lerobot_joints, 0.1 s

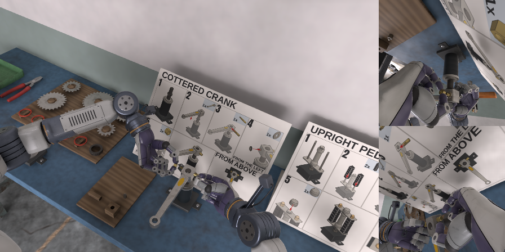R joints 42 45 -50 106 82 -36 100, 565 -41 126, -1 100 0, 77 1 -64, 11, tips 17 28 106, 18 66 108, 6 43 74, -10 40 66, -21 39 60. L joints 61 32 -56 80 116 -81 143, 561 15 129, 0 -100 -1, 45 -1 89, 1, tips 18 -34 106, 19 -57 108, 7 -44 66, -10 -41 59, -21 -41 54. Torso joints 631. Base. Camera 109 -196 775, 66 28 -70, 48 -87 10
{"right_j1.pos": 42.1, "right_j2.pos": 45.1, "right_j3.pos": -49.7, "right_j4.pos": 106.4, "right_j5.pos": 82.3, "right_j6.pos": -35.8, "right_j7.pos": 99.8, "right_grip.pos": 12, "right_thumb_x.pos": 17.4, "right_thumb_y.pos": 28.2, "right_thumb_z.pos": 106.0, "right_index_x.pos": 17.9, "right_index_y.pos": 65.8, "right_index_z.pos": 107.6, "right_middle_x.pos": 5.8, "right_middle_y.pos": 43.1, "right_middle_z.pos": 73.8, "right_ring_x.pos": -10.3, "right_ring_y.pos": 40.2, "right_ring_z.pos": 66.0, "right_little_x.pos": -21.2, "right_little_y.pos": 39.5, "right_little_z.pos": 59.5, "left_j1.pos": 61.1, "left_j2.pos": 31.7, "left_j3.pos": -56.4, "left_j4.pos": 79.8, "left_j5.pos": 116.1, "left_j6.pos": -80.7, "left_j7.pos": 142.6, "left_grip.pos": 1, "left_thumb_x.pos": 18.0, "left_thumb_y.pos": -34.1, "left_thumb_z.pos": 106.0, "left_index_x.pos": 18.8, "left_index_y.pos": -56.9, "left_index_z.pos": 108.0, "left_middle_x.pos": 6.6, "left_middle_y.pos": -44.1, "left_middle_z.pos": 66.2, "left_ring_x.pos": -9.7, "left_ring_y.pos": -41.3, "left_ring_z.pos": 59.4, "left_little_x.pos": -21.4, "left_little_y.pos": -40.7, "left_little_z.pos": 53.6, "t1.pos": 631.0, "forward.pos": 0.0, "left.pos": 0.0, "turn_left.pos": 0.0}

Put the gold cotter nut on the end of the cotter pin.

{"right_j1.pos": 42.2, "right_j2.pos": 44.3, "right_j3.pos": -50.1, "right_j4.pos": 106.6, "right_j5.pos": 80.5, "right_j6.pos": -35.7, "right_j7.pos": 101.4, "right_grip.pos": 12, "right_thumb_x.pos": 17.2, "right_thumb_y.pos": 27.7, "right_thumb_z.pos": 105.9, "right_index_x.pos": 17.9, "right_index_y.pos": 65.1, "right_index_z.pos": 107.1, "right_middle_x.pos": 5.8, "right_middle_y.pos": 43.1, "right_middle_z.pos": 74.0, "right_ring_x.pos": -10.3, "right_ring_y.pos": 40.2, "right_ring_z.pos": 66.1, "right_little_x.pos": -21.4, "right_little_y.pos": 39.0, "right_little_z.pos": 59.9, "left_j1.pos": 61.3, "left_j2.pos": 31.2, "left_j3.pos": -56.6, "left_j4.pos": 79.6, "left_j5.pos": 116.0, "left_j6.pos": -80.6, "left_j7.pos": 142.7, "left_grip.pos": 0, "left_thumb_x.pos": 17.8, "left_thumb_y.pos": -35.9, "left_thumb_z.pos": 105.4, "left_index_x.pos": 19.4, "left_index_y.pos": -53.3, "left_index_z.pos": 106.0, "left_middle_x.pos": 6.7, "left_middle_y.pos": -44.2, "left_middle_z.pos": 66.3, "left_ring_x.pos": -9.8, "left_ring_y.pos": -41.3, "left_ring_z.pos": 59.3, "left_little_x.pos": -21.2, "left_little_y.pos": -40.7, "left_little_z.pos": 53.5, "t1.pos": 631.0, "forward.pos": 0.0, "left.pos": 0.0, "turn_left.pos": 0.0}
